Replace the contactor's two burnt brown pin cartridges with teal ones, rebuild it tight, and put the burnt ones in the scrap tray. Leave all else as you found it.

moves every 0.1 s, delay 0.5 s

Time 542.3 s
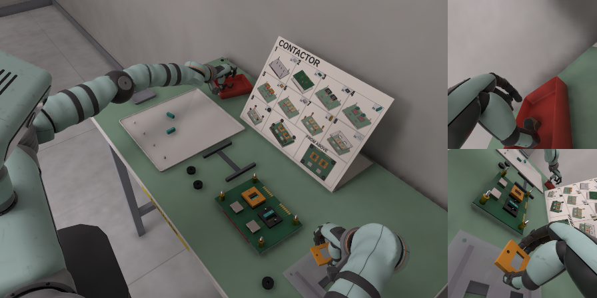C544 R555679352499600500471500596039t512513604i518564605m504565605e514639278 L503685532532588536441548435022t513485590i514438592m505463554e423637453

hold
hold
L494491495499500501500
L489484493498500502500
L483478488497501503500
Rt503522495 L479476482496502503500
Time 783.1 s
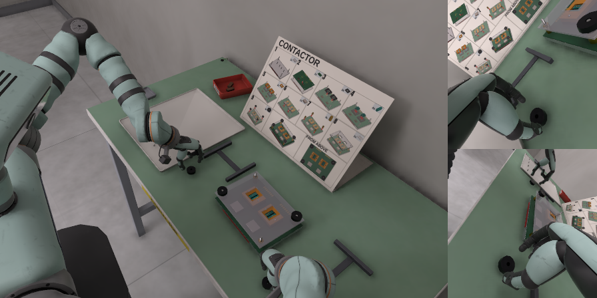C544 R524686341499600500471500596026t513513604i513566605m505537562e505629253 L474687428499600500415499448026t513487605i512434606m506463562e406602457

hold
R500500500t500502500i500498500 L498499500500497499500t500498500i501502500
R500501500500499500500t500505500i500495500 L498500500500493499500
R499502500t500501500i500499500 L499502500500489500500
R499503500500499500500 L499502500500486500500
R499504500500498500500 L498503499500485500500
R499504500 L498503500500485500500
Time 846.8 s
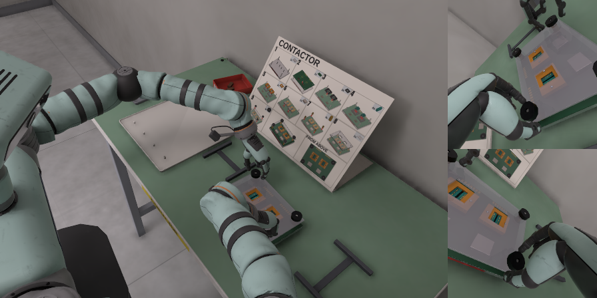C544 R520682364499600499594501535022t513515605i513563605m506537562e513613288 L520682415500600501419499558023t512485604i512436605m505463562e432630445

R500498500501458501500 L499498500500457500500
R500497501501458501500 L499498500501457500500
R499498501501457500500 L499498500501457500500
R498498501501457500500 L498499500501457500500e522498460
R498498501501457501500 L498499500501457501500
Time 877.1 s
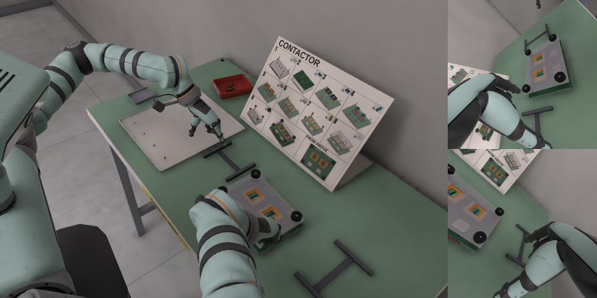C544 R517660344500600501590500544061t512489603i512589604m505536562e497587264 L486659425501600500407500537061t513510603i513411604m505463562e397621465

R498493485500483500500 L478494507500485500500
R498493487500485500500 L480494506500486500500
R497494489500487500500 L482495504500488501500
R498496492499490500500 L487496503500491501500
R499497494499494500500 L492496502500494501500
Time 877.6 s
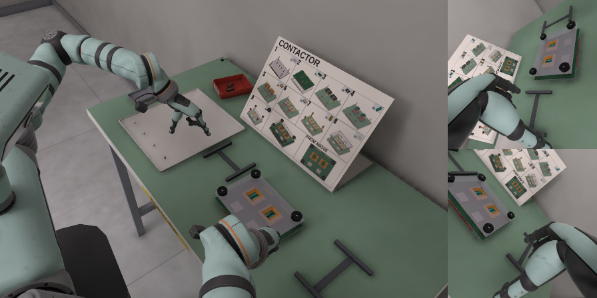C544 R516656336500600500571500571061t512489603i512589604m505536562e491596247 L474656429500600500400500507061t513510603i513411604m505463562e385614466

R499498497500497500500 L496497502
L498499500
hold
hold
hold
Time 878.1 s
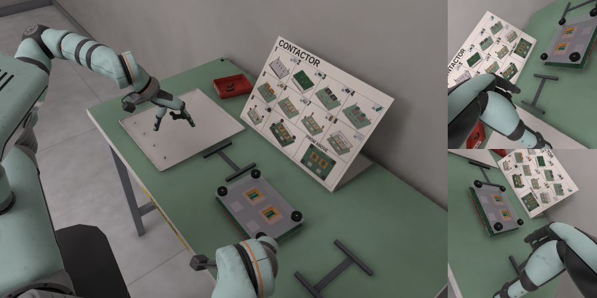C544 R515654329500600500550500587061t512489603i512589604m505536562e485602238 L464654432500600500402500482061t513510603i513411604m505463562e376610465

hold
hold
L500499500
hold
hold
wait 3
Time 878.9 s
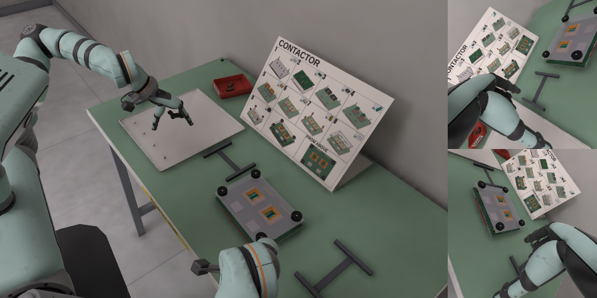C544 R515654328500600500548500588061t512489603i512589604m505536562e485603237 L463653432499600500402499480061t513510603i513411604m505463562e375610465

hold
hold
hold
hold
hold
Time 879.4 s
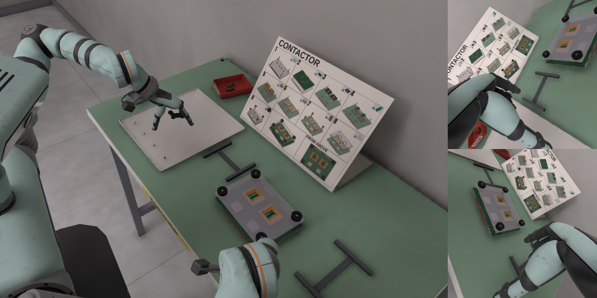C544 R515654328500600500548500588061t512489603i512589604m505536562e485603237 L464653432499600500402499480061t513510603i513411604m505463562e375610465

hold
hold
hold
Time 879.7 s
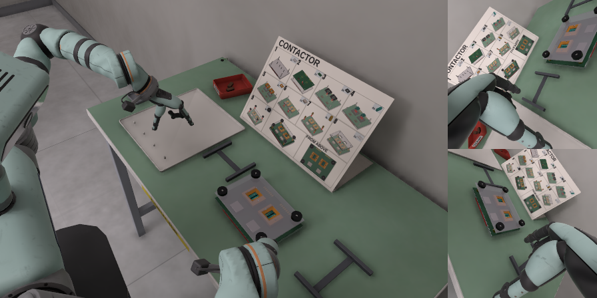C544 R515654328500600500548500588061t512489603i512589604m505536562e485603237 L464653432499600500402499480061t513510603i513411604m505463562e375610465

hold
hold
hold
hold
hold
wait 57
done
